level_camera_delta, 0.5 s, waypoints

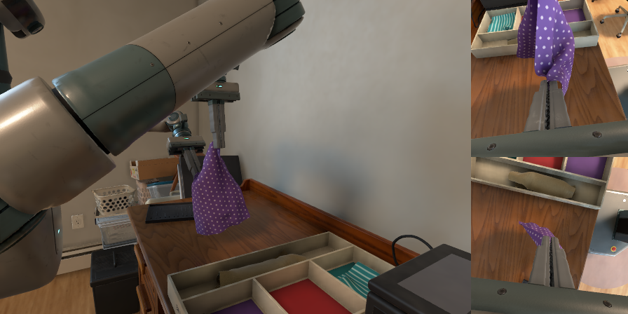R -43 101 736, 9 99 -15, -85 0 -52, 2. L -119 229 873, 40 64 -66, -86 0 -52, 3. Base. Camera 423, 0 18 98, 100 -2 0

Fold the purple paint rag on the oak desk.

R510479537493500495498 L545550473467499479497 B500500500
